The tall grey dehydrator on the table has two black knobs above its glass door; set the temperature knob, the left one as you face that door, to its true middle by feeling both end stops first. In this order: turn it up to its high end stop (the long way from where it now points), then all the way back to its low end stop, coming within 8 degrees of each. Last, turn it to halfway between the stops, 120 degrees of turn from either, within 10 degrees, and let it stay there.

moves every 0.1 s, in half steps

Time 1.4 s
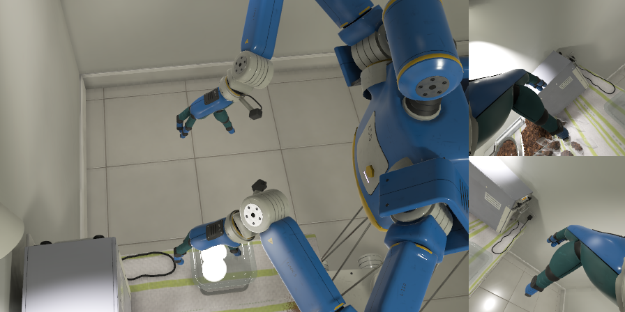C555 R492817489501600499400501495096t515488623i521606624m504606625e539737566 L495808404502600501599498510096t515512623i521394624m504394625e569783341

R502498500 L502496500
hold
R500498498500498502500
R496498491497494503500 L503498503
R492496482497488505500e488516499
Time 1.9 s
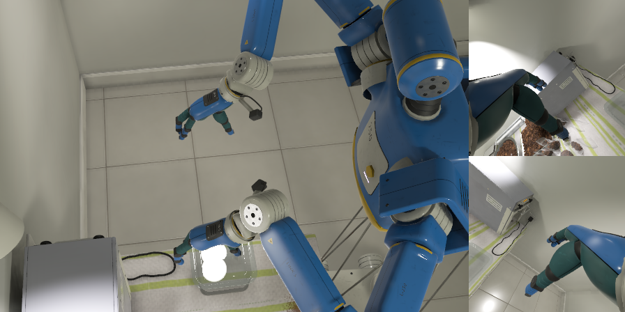C555 R491817488499600498400499493096t515488623i521606624m504606625e539737566 L495808404502600501599498510096t515512623i521394624m504394625e569783341

R486496472496482509500e484522500
R484496463493478511500e480528499
R480494454490476514500e477532501
R477492449490472516500e475540500
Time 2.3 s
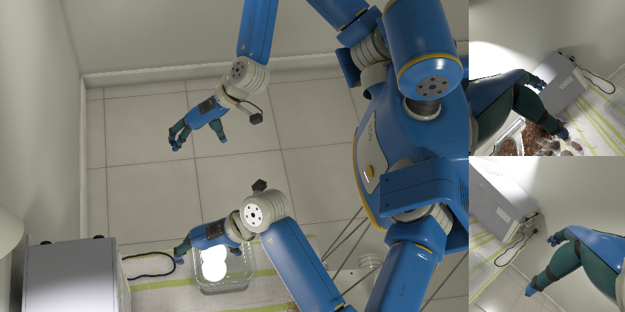C555 R487817479492599492403490477096t515488623i521606624m504606625e535742566 L495808404502600501599498510096t515512623i521394624m504394625e569783341

R477490443489468520500e473546502
R478486439488466524500e472554504
R476480439485464527500e474560506
R474476438485464529500e474570506
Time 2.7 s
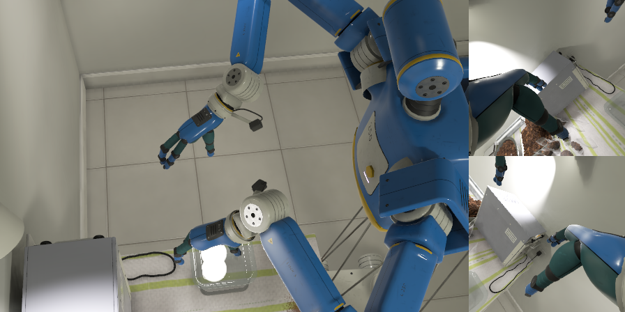C555 R481814466479596481414472456096t515488623i521606624m504606625e530752566 L495808404502600501599498510096t515512623i521394624m504394625e569783341

R473472440484464533500e476576506
R472468446483466537500e479582509
R470462456482468541500e484588508
R467458467483472545500e490596514
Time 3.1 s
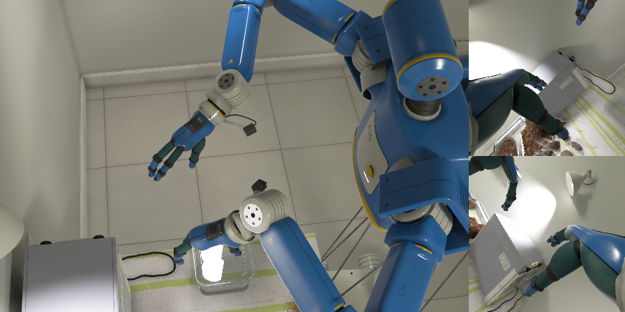C555 R474807454462585463437447443096t515488623i521606624m504606625e525768568 L495808404502600501599498510096t515512623i521394624m504394625e569783341

R465458483484476548500e498600516
R461458499485482552500e504606515 Le496502501
R456462518487488552500e514608518
R454468538493494556500e523614516
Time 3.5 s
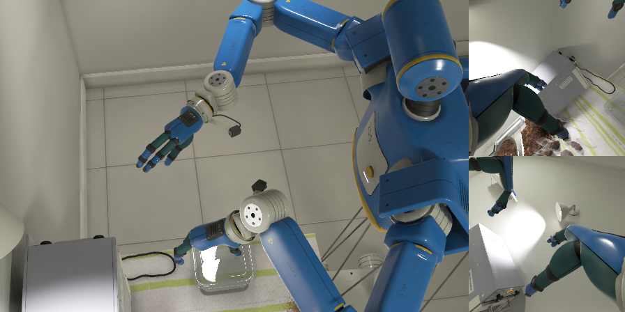C555 R464798454441564451467425443096t515488623i521606624m504606625e526787571 L495808404502600501599498510096t515512623i521394624m504394625e569783341

R451474556496500557500e533610518
R454484571500504558500e540610514
R462492581507504557500e548606514
R468500591512504559500e557606512
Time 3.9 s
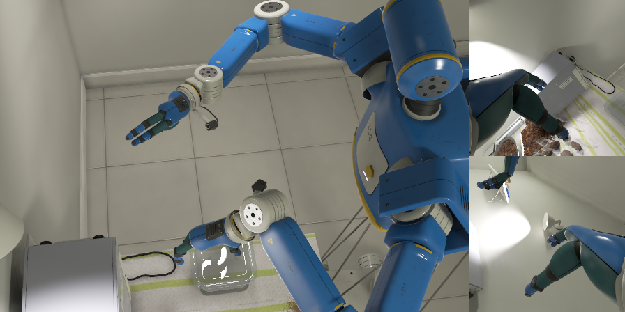C555 R454795468420536453498419441096t515488623i521606624m504606625e534808575 L495809404502600501599498510096t515512623i521394624m504394625e569783341

R475512603519506558500
R480530615526510556500
R486548626530512553500
R494564634534514547500
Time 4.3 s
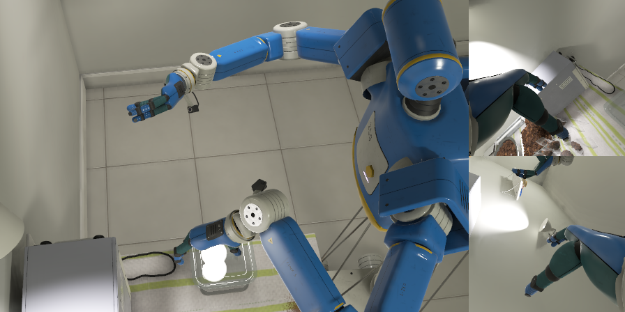C555 R449801493408510462523436427096t515488623i521606624m504606625e549828577 L495808404502600501599498510096t515512623i521394624m504394625e569783341

R503578639538516540500
R514586637541518533500e584552508
R524596638542516529500e585548504
R536600632542514523500e584542500
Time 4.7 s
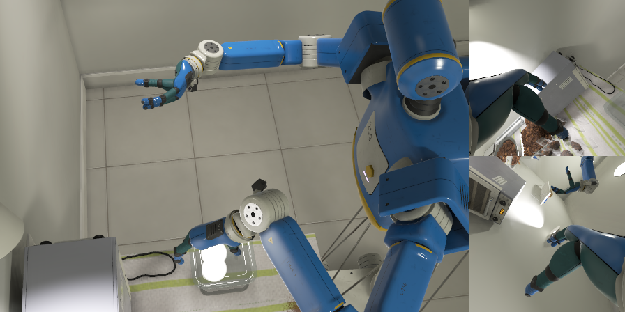C555 R451819522404497474526466410096t515488623i521606624m504606625e566840579 L495808404502600501599498510096t515512623i521394624m504394625e569783341

R543600626541512516500e581534499
R550596615539512509500e574526500
R554592606536510505500e570520499
R557582594533506502500e562514499
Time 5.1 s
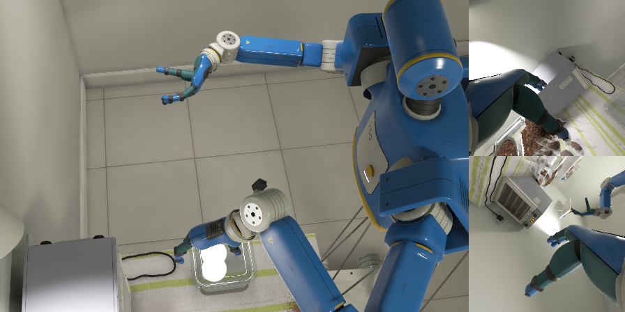C555 R461840546402497480520494402096t515488623i521606624m504606625e583846579 L495808405502600501599498510096t515512623i521394624m504394625e569783341

R558572584531504501500e554510497
R553562571525504500500e548508497
R546548557519504498500e537504499
R539536544515502497500e529502499
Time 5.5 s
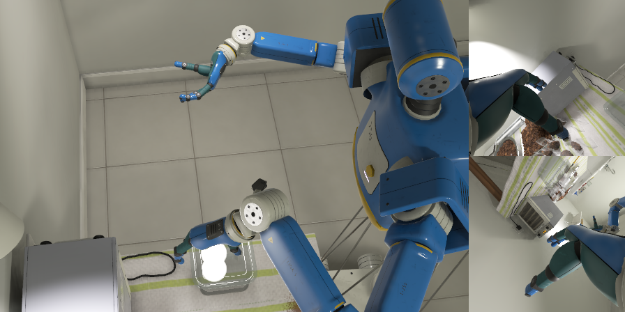C555 R472852560402500482518510402096t515488623i521606624m504606625e594847579 L495808405502600501599498510096t515512623i521394624m504394625e569783341

R528524529511500498500e519502498
R515512514
R505502503502500499500
hold
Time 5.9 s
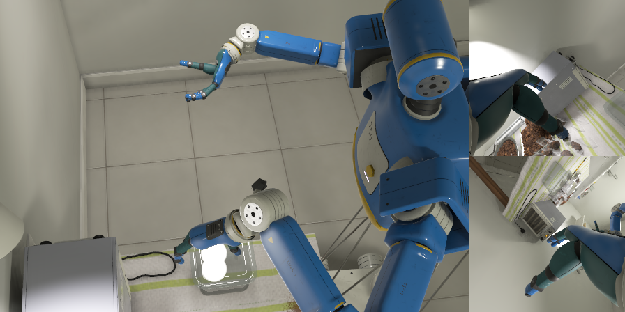C555 R474855563402502482518514403096t515488623i521606624m504606625e596847579 L495808405502600501599498510096t515512623i521394624m504394625e569783341

hold
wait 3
R504494499
hold
R504494499
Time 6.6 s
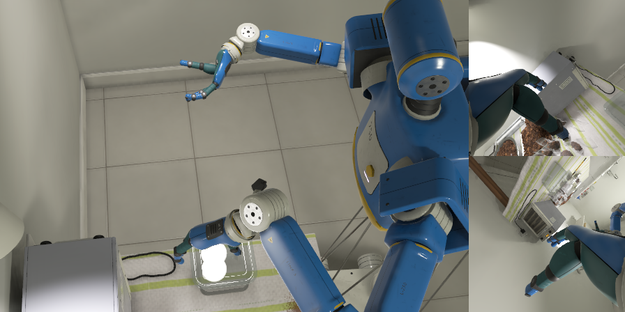C555 R474855563402502482518514403096t515488623i521606624m504606625e597847579 L495808405502600501599498510096t515512623i521394624m504394625e569783341

hold
hold
hold
B498497504
B495490515
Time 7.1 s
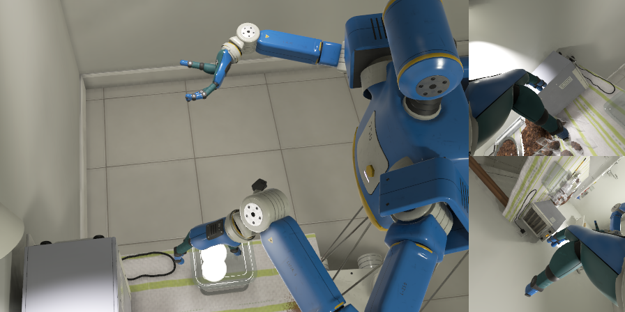C555 R474855563402502482518514403096t515488623i521606624m504606625e597847579 L495808404502600501599498510096t515512623i521394624m504394625e570783342

B490481529
B485471543
B480462555
B478456565
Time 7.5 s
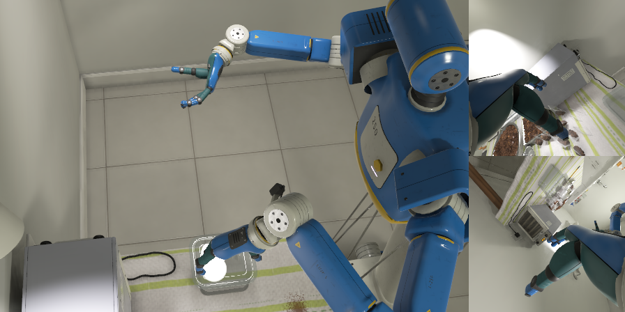C555 R469854555405502470530514406096t515488623i521606624m504606625e589847588 L509809400502600502597498522096t515512623i521394624m504394625e590783349

B476452572
R499500506 B475449576
B475449576
B477452572
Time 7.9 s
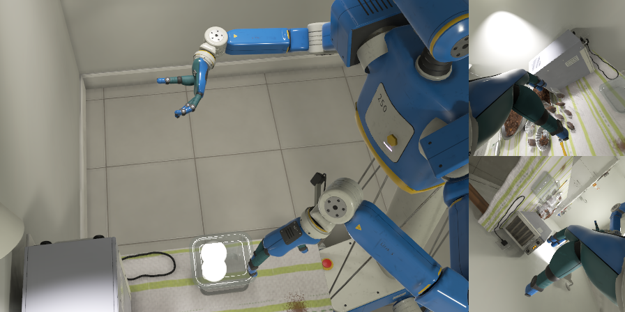C555 R462854545413502451549514414096t515488623i521606624m504606625e572847600 L534808402502600501591498542096t515512623i521394624m504394625e624783367

B478457566
B481463557
B485471544
B489479531
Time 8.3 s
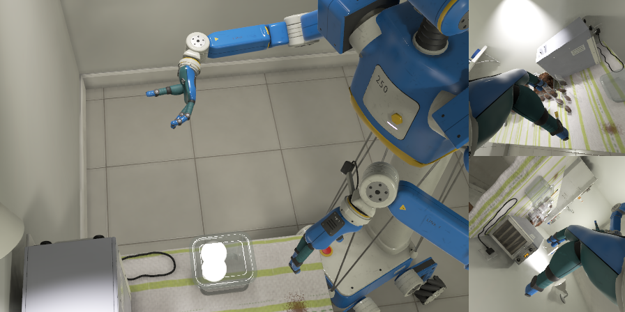C555 R458855535423501437563513423096t515488623i521606624m504606625e557847607 L553808407501600501582498557096t515512623i521394624m504394625e648783386

B494489516
B498495507
B499492509
B497484518
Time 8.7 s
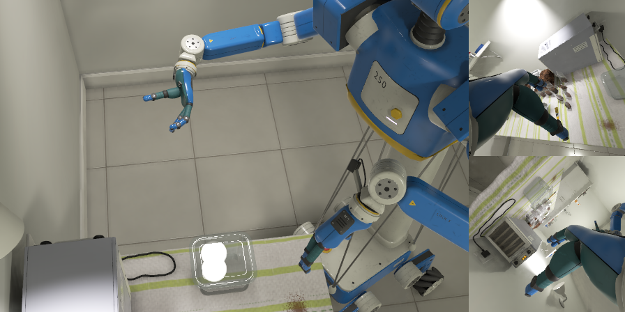C555 R457855531425502434566514426096t515488623i521606624m504606625e554847609 L557809407502600502580498560096t515512623i521394624m504394625e653783391

B496475528
B495466537
B494458546
B493452554
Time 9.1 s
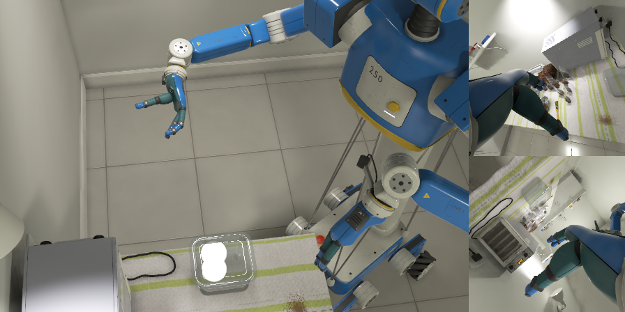C555 R452854525432502426573514433096t515488623i521606624m504606625e539847612 L565809411501600502573498568096t515512623i521394624m504394625e660783406

B493446561
B493441566
B492436572
B492434576
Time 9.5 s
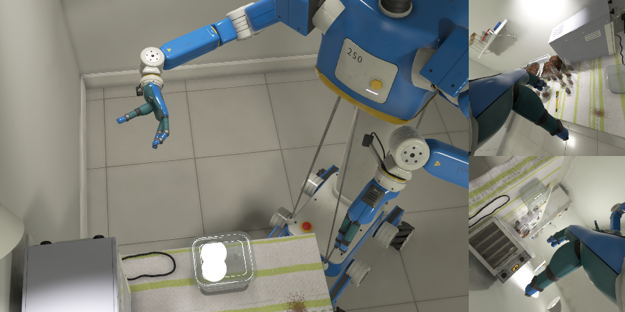C555 R443855514447502415584514448096t515488623i521606624m504606625e513847615 L574808423501600502559498581096t515512623i521394624m504394625e670783435

B492429580
B492427582
B491426583
B491427582
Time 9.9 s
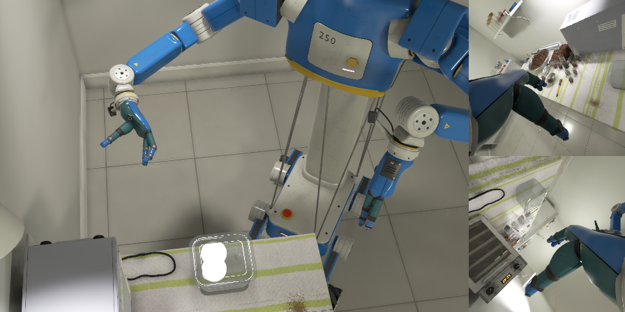C555 R437854499466502406593514467096t515488623i521606624m504606625e480847611 L584808437500600502541498591096t515512623i521394624m504394625e675783474

B492428581
B492431578
B492433575
B492437571
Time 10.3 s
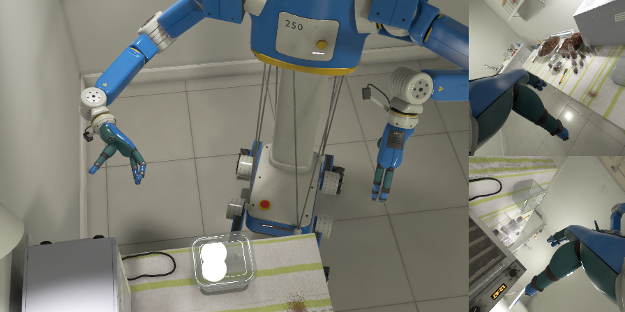C555 R432855479491502400599514492096t515488623i521606624m504606625e449847600 L590808457500600502517498599096t515512623i521394624m504394625e671783511

B493442566
B494449558
B494455551
B494463542
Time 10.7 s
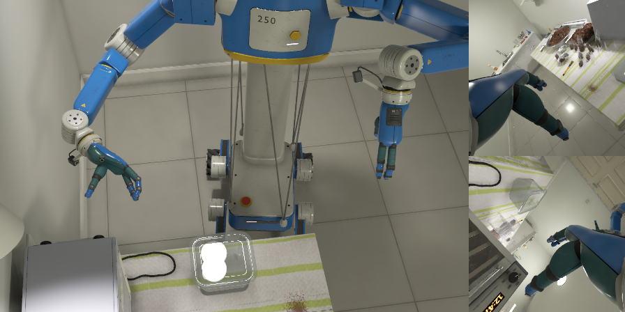C555 R432855464509502400599513509096t515488623i521606624m504606625e428847587 L591808470500600502499498600096t515512623i521394624m504394625e663783538

B495469535
B497477526
B498486516
B499495507
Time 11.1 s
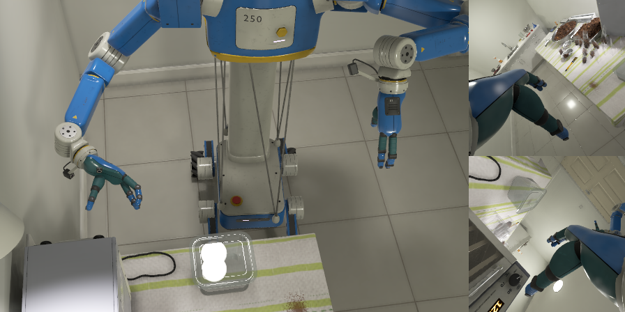C555 R433855458517502401598513517096t515488623i521606624m504606625e419847580 L592808477500600502491498600096t515512623i521394624m504394625e657783550

hold
hold
hold
hold
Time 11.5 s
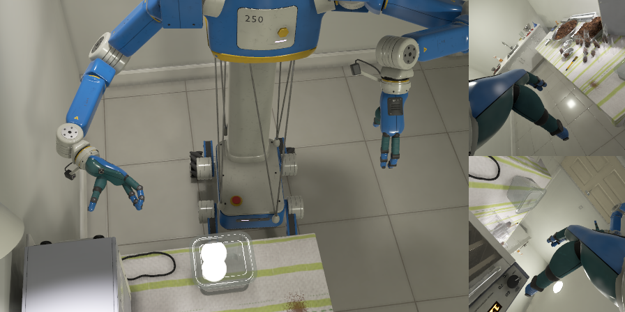C555 R435854458517502402598514517096t515488623i521606624m504606625e419847580 L594809477499600502491498600096t515512623i521394624m504394625e657783551

hold
hold
hold
hold
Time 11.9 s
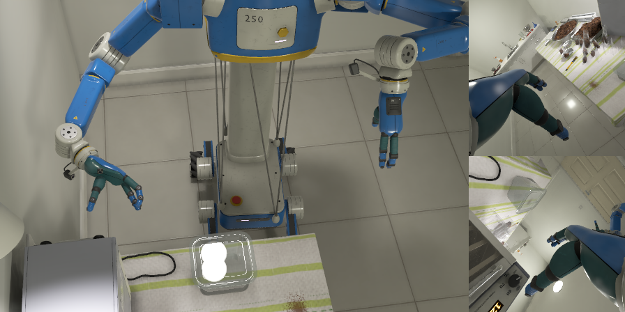C555 R434855458517502401598514517096t515488623i521606624m504606625e419847580 L593808477500600502491498600096t515512623i521394624m504394625e657783550

hold
R500496502t500505501i500495501m500494500
R498498500t500512501i500488501m500488500
R495498497i500486501m500488500
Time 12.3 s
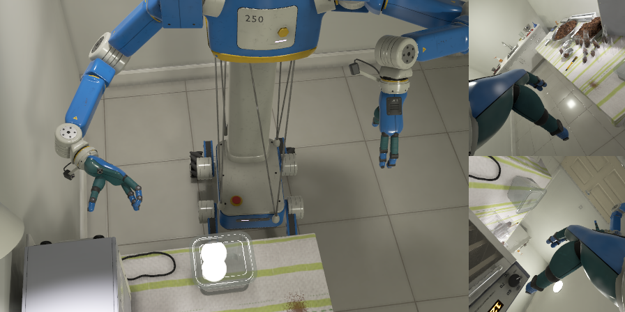C555 R434855457517502401598514517092t515493624i521599626m504601625e419847580 L593808477499600502491498600096t515512623i521394624m504394625e657783550

R491498496t500513500i500488500m500488500
R487498493t500512500i500489500m500488500
R486498488500502500500t500513500i500489500m500488500
R487498486t500513500i500489500m500488500
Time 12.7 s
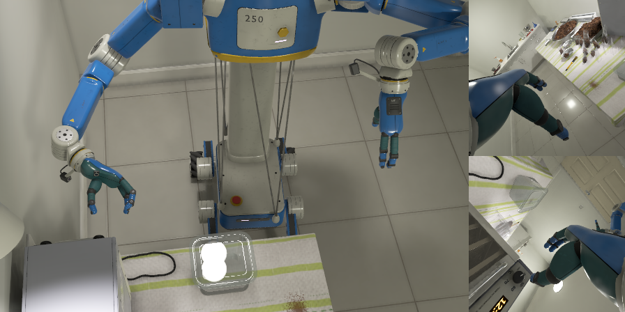C555 R432855455517502401598514517061t515509624i521584626m504585625e419847577 L593808477499600502491498600096t515512623i521394624m504394625e657783550

R487498486500502500500t500504500i500498500m500499500
R487498486t501515498i500492499m500496499
R487500485t500499500i500499500m500499500
R488498483500502500500t500511499i500490499m500493499
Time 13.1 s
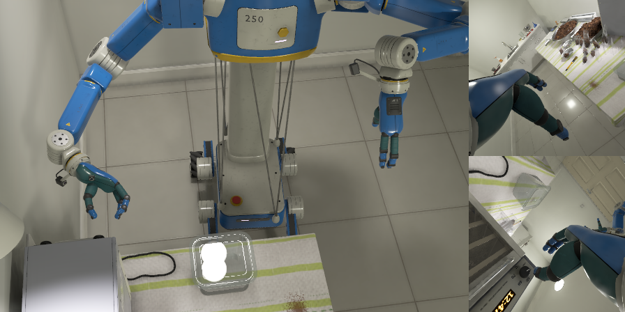C555 R429855452516502401598514516042t516521624i521576625m504579625e419846574 L593808477499600502491498600096t515512623i521394624m504394625e657783550

R490496483t499497500i500501500m500497500
R492496482500502500500t500498500i500501500
R495498480
R496498483500502500500
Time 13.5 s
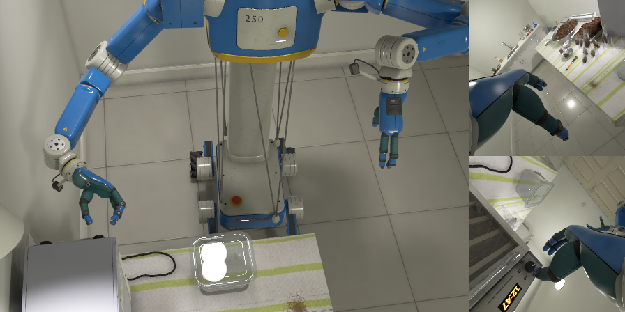C555 R427855448515502401598513515043t515518624i521576625m504576625e418845569 L593808477499600502491498600096t515512623i521394624m504394625e657783550

R497496485
R497496485
R499496485
R501498488500502500500
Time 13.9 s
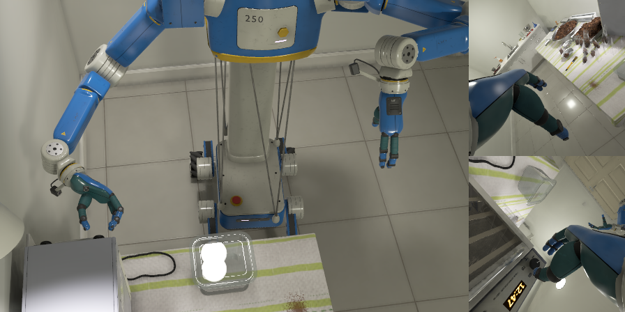C555 R426855444514502401598513515043t515518624i521576625m504576625e419845566 L593808477499600502491498600096t515512623i521394624m504394625e657783550

R502498492
R503498495
hold
R502498500
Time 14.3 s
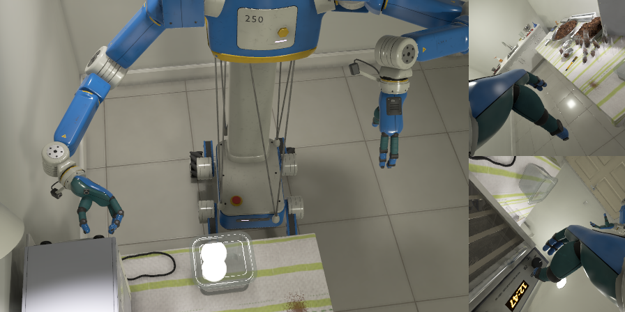C555 R426856442513502401598513514043t515518624i521576625m504576625e419845564 L593808477499600502491498600096t515512623i521394624m504394625e657783550

hold
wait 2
R501496494
R503496488
R504496483
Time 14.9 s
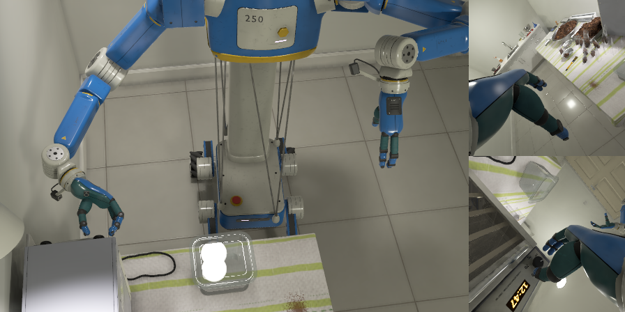C555 R427856440514502401598513514043t515518624i521576625m504576625e419845563 L593808477499600502491498600096t515512623i521394624m504394625e657783550

R506498483
R506496485498500501500
R505498489
R504498493
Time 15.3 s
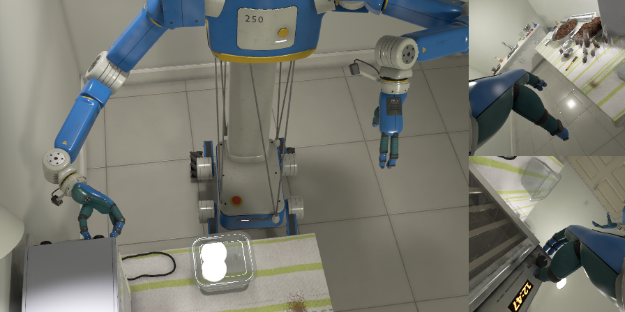C555 R428856437514501401598514514043t515518624i521576625m504576625e420844560 L593808477499600502491498600096t515512623i521394624m504394625e657783550

R503496495
hold
hold
R500498502
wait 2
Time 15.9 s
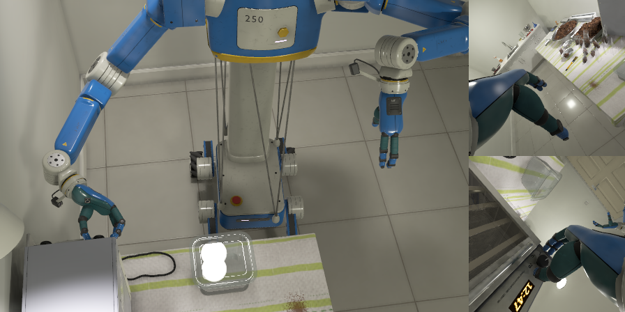C555 R428856436514501401598514514043t515518624i521576625m504576625e420844558 L593808477499600502491498600096t515512623i521394624m504394625e657783550

Rt500504500i500495500m500496500
hold
Ri500495500m500496500
Rt500503500i500495500m500496500
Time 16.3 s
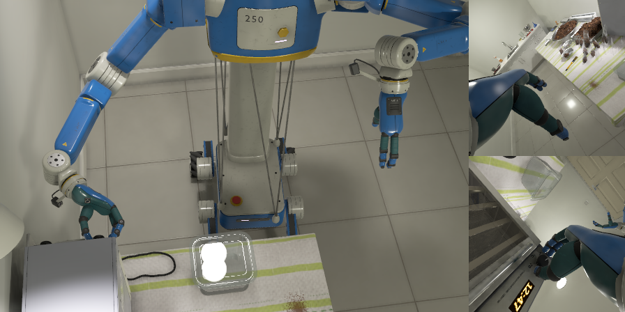C555 R428856436514501401598514514035t515521624i521571625m504572625e420844558 L593808477499600502491498600096t515512623i521394624m504394625e657783550

Rt500503500i500495500m500496500
Ri500495500m500496500
Rt500503500i500495500m500496500
Rt500499500i500495500m500496500
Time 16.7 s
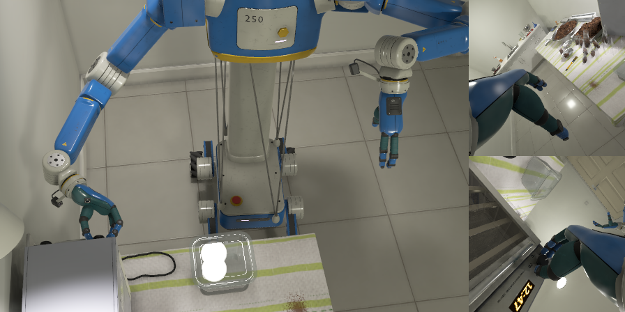C555 R428856436513501401598514513028t515523624i521565625m504568625e420844558 L593808477499600502491498600096t515512623i521394624m504394625e657783550

Ri500495500m500496500
Ri500495500m500496500
Rt500499500i500499500m500496500
Rm500496500
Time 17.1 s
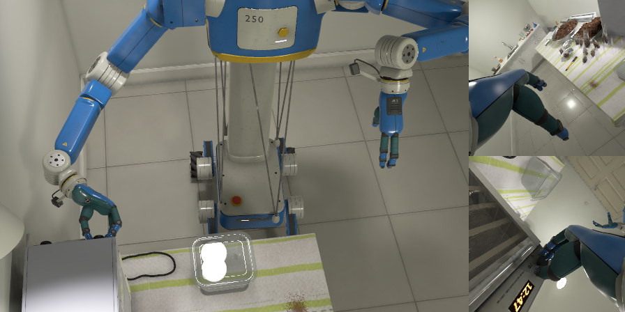C555 R428856436514501401598514514025t515521624i521562626m504562625e420844558 L593808477499600502491498600096t515512623i521394624m504394625e657783550

Rm500496500
Rm500496500
Rt500505500i500496499m500499500
Rt501512498i500492497m500498498
Rt500511498i500493498
Rt501511498i499493498m500497499
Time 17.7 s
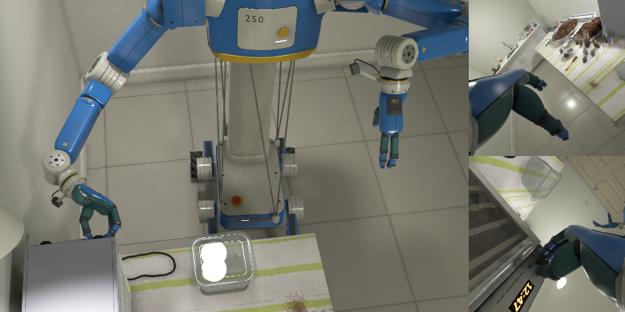C555 R428856436513501401598514513022t515524624i521561625m504561625e420844558 L593808477499600502491498600096t515512623i521394624m504394625e657783550

Rt501512497i499491497m500496498
Rt501513497
Rt501515497i499489497m500494498
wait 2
R501496502500500498500
R501496502501500494500
R500496502501500488500
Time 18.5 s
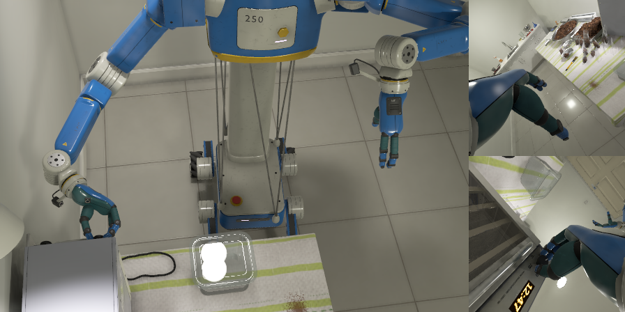C555 R428856436513501401598512513021t515524624i521560626m504560625e420844558 L593808477499600502491498600096t515512623i521394624m504394625e657783550

R500496502503500480500
R500496502502500474500
R500496502504500468500
R500496502505500464500
